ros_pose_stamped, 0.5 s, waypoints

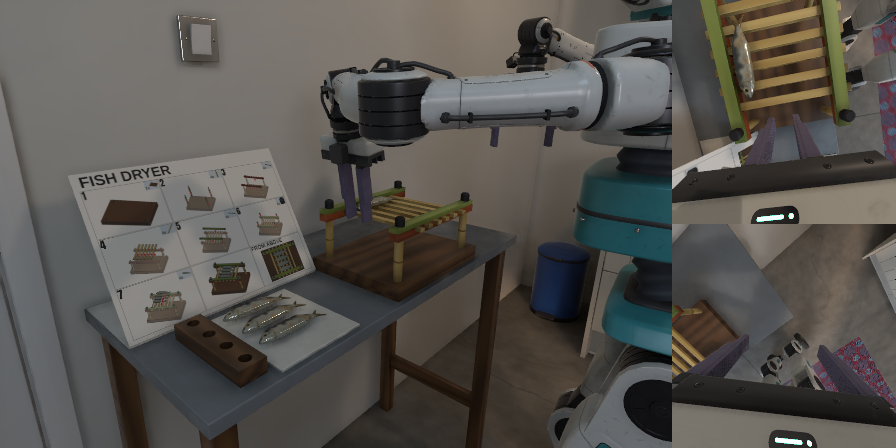R 339 -272 263, 0 0 -100, -77 -64 0, 128. L 517 189 148, -2 -18 -98, -99 12 -1, 32. Base. Camera 6 910 412, 59 -74 -31, -78 -62 0
right_pose: {position: {x: 0.3393, y: -0.2722, z: 0.2629}, orientation: {x: -0.906, y: 0.423, z: 0.000, w: 0.002}}
right_gripper: {position: 0.1280}
left_pose: {position: {x: 0.5171, y: 0.1890, z: 0.1480}, orientation: {x: 0.659, y: -0.747, z: 0.062, w: 0.066}}
left_gripper: {position: 0.0320}
base: {forward: 0.0000, left: 0.0000, turn_left: 0.000}

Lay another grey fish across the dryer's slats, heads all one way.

right_pose: {position: {x: 0.3394, y: -0.2723, z: 0.2628}, orientation: {x: -0.906, y: 0.423, z: 0.000, w: 0.001}}
left_pose: {position: {x: 0.4794, y: 0.3644, z: 0.0613}, orientation: {x: 0.671, y: -0.737, z: 0.058, w: 0.064}}
base: {forward: 0.0000, left: -0.0001, turn_left: 0.000}
